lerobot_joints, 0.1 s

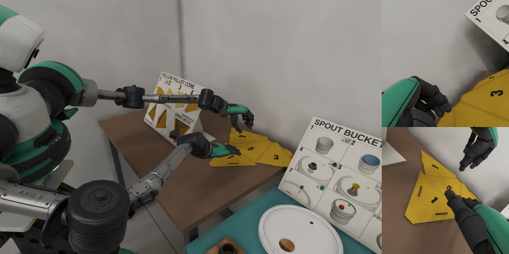R joints 81 14 -88 79 -128 43 -147, 575 125 874, 12 11 -99, 72 68 16, 28, tips 56 104 74, 26 141 101, 4 153 102, -17 145 98, -40 122 85. L joints 66 42 -56 79 21 -58 55, 718 290 940, 33 9 -94, -90 -25 -35, 28, tips 15 -26 125, 21 -68 125, 4 -69 125, -12 -70 122, -28 -72 109. Torso joints 246. Base. Camera 483 -536 1392, 1 89 -46, 100 -4 -4
{"right_j1.pos": 81.2, "right_j2.pos": 13.7, "right_j3.pos": -88.1, "right_j4.pos": 78.6, "right_j5.pos": -127.8, "right_j6.pos": 43.5, "right_j7.pos": -147.4, "right_grip.pos": 29, "right_thumb_x.pos": 55.6, "right_thumb_y.pos": 104.1, "right_thumb_z.pos": 74.2, "right_index_x.pos": 26.2, "right_index_y.pos": 140.7, "right_index_z.pos": 100.5, "right_middle_x.pos": 4.1, "right_middle_y.pos": 153.0, "right_middle_z.pos": 102.2, "right_ring_x.pos": -17.2, "right_ring_y.pos": 144.7, "right_ring_z.pos": 97.8, "right_little_x.pos": -39.6, "right_little_y.pos": 122.3, "right_little_z.pos": 85.0, "left_j1.pos": 66.3, "left_j2.pos": 41.5, "left_j3.pos": -55.8, "left_j4.pos": 79.1, "left_j5.pos": 21.3, "left_j6.pos": -58.3, "left_j7.pos": 54.9, "left_grip.pos": 29, "left_thumb_x.pos": 15.2, "left_thumb_y.pos": -26.0, "left_thumb_z.pos": 124.6, "left_index_x.pos": 20.9, "left_index_y.pos": -68.5, "left_index_z.pos": 125.1, "left_middle_x.pos": 4.1, "left_middle_y.pos": -69.1, "left_middle_z.pos": 125.0, "left_ring_x.pos": -12.4, "left_ring_y.pos": -69.7, "left_ring_z.pos": 121.6, "left_little_x.pos": -27.7, "left_little_y.pos": -71.7, "left_little_z.pos": 109.4, "t1.pos": 246.0, "forward.pos": 0.0, "left.pos": 0.0, "turn_left.pos": 0.0}

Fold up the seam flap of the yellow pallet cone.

{"right_j1.pos": 77.9, "right_j2.pos": 7.2, "right_j3.pos": -90.2, "right_j4.pos": 67.6, "right_j5.pos": -123.6, "right_j6.pos": 34.3, "right_j7.pos": -157.0, "right_grip.pos": 29, "right_thumb_x.pos": 55.7, "right_thumb_y.pos": 104.6, "right_thumb_z.pos": 74.4, "right_index_x.pos": 27.2, "right_index_y.pos": 143.4, "right_index_z.pos": 96.8, "right_middle_x.pos": 4.0, "right_middle_y.pos": 153.1, "right_middle_z.pos": 102.0, "right_ring_x.pos": -17.2, "right_ring_y.pos": 144.8, "right_ring_z.pos": 97.6, "right_little_x.pos": -39.7, "right_little_y.pos": 122.3, "right_little_z.pos": 84.9, "left_j1.pos": 65.2, "left_j2.pos": 32.9, "left_j3.pos": -57.2, "left_j4.pos": 65.2, "left_j5.pos": 10.7, "left_j6.pos": -50.1, "left_j7.pos": 60.9, "left_grip.pos": 31, "left_thumb_x.pos": 15.1, "left_thumb_y.pos": -24.6, "left_thumb_z.pos": 124.9, "left_index_x.pos": 20.9, "left_index_y.pos": -69.4, "left_index_z.pos": 125.2, "left_middle_x.pos": 4.2, "left_middle_y.pos": -69.6, "left_middle_z.pos": 125.1, "left_ring_x.pos": -12.4, "left_ring_y.pos": -69.6, "left_ring_z.pos": 121.6, "left_little_x.pos": -27.6, "left_little_y.pos": -71.5, "left_little_z.pos": 109.4, "t1.pos": 246.0, "forward.pos": 0.0, "left.pos": 0.3, "turn_left.pos": 0.0}
